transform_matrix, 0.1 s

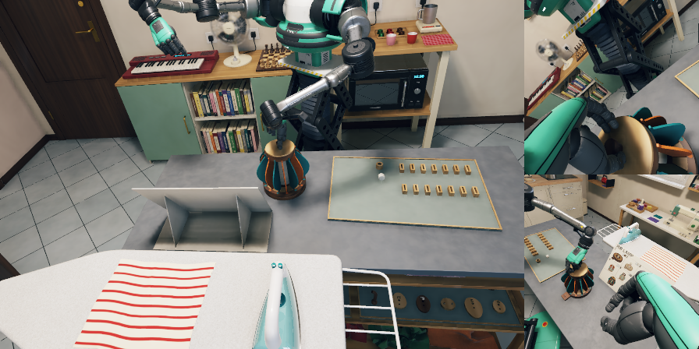R 543 -114 1317, -43 10 -90, 45 88 -12, 0, tips 16 35 124, 16 58 125, 6 43 74, -10 40 66, -21 39 59. L 434 233 999, 1 -7 -100, 78 63 -3, 35, tips 15 -21 124, 24 -70 125, 6 -72 125, -10 -40 61, -22 -40 55. Base. Camera 1169 1058 1764, -47 -62 -63, -72 68 -13
right matrix: -0.781 0.451 -0.433 0.543 0.455 0.885 0.102 -0.114 0.429 -0.117 -0.896 1.317; gripper: 0.000; thumb: 0.016 0.035 0.124; index: 0.016 0.058 0.125; middle: 0.006 0.043 0.074; ring: -0.010 0.040 0.066; little: -0.021 0.039 0.059
left matrix: -0.631 0.776 0.013 0.434 0.774 0.630 -0.066 0.233 -0.060 -0.032 -0.998 0.999; gripper: 0.035; thumb: 0.015 -0.021 0.124; index: 0.024 -0.070 0.125; middle: 0.006 -0.072 0.125; ring: -0.010 -0.040 0.061; little: -0.022 -0.040 0.055
base: 0.000 0.000 0.000

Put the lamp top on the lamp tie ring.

right matrix: -0.780 0.451 -0.433 0.543 0.455 0.885 0.101 -0.114 0.429 -0.118 -0.896 1.317; thumb: 0.016 0.036 0.124; index: 0.016 0.057 0.125
left matrix: -0.631 0.775 0.011 0.434 0.773 0.630 -0.067 0.234 -0.059 -0.034 -0.998 0.997; gripper: 0.045; thumb: 0.015 -0.013 0.124; index: 0.024 -0.073 0.125; ring: -0.010 -0.041 0.063; little: -0.021 -0.039 0.058
